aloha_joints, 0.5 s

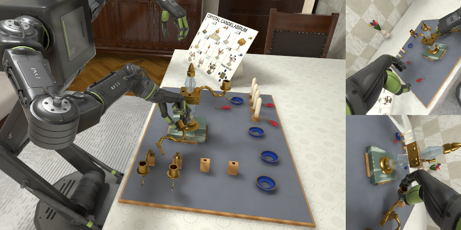R joints 70 49 -90 127 21 -69 38, 469 -139 110, 40 -30 -87, 72 68 9, 14, tips 16 36 124, 23 63 124, 6 67 124, -10 43 56, -22 42 51. L joints 141 64 -123 130 91 -58 41, 402 198 298, 0 0 -100, -91 42 0, 47, tips 15 -16 124, 24 -77 126, 6 -78 125, -10 -40 66, -21 -39 60. Torso joints 394. Base. Camera 549 -860 616, -11 83 -54, 99 14 1
[2.466, 1.116, -2.152, 2.264, 1.591, -1.019, 0.720, 0.49, 0.015, -0.016, 0.124, 0.024, -0.077, 0.126, 0.006, -0.078, 0.125, -0.010, -0.040, 0.066, -0.021, -0.039, 0.060, 1.215, 0.854, -1.563, 2.222, 0.372, -1.208, 0.663, 0.15, 0.016, 0.036, 0.124, 0.023, 0.063, 0.124, 0.006, 0.067, 0.124, -0.010, 0.043, 0.056, -0.022, 0.042, 0.051, 0.394, 0.000, 0.000, 0.000]

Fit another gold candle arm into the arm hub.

[2.466, 1.116, -2.152, 2.265, 1.591, -1.019, 0.721, 0.49, 0.015, -0.015, 0.124, 0.024, -0.078, 0.125, 0.005, -0.077, 0.125, -0.010, -0.040, 0.066, -0.021, -0.039, 0.060, 1.253, 0.882, -1.538, 2.256, 0.457, -1.210, 0.628, 0.00, 0.017, 0.061, 0.112, 0.021, 0.053, 0.121, 0.006, 0.052, 0.118, -0.010, 0.043, 0.056, -0.021, 0.041, 0.052, 0.394, 0.000, 0.000, 0.000]
